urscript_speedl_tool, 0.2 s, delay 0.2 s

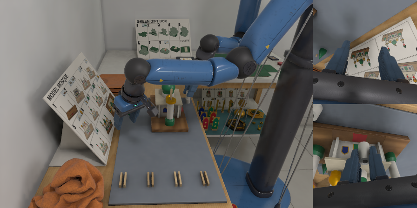R 151 457 883, -31 94 -14, 41 0 -91, 19. L -98 449 642, -23 94 25, -74 0 -67, 54. Base. Camera 574, 1 51 86, 100 -2 0

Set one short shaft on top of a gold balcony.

speedl(in_tool([-0.189, 0.074, -0.104, -0.05, -0.01, -0.15]), a=5) # right
rq_move(255) # right
speedl(in_tool([0.000, 0.000, 0.000, 0.00, 0.00, 0.00]), a=5) # left
rq_move(107) # left
set_base([0.000, 0.000, 0.00])
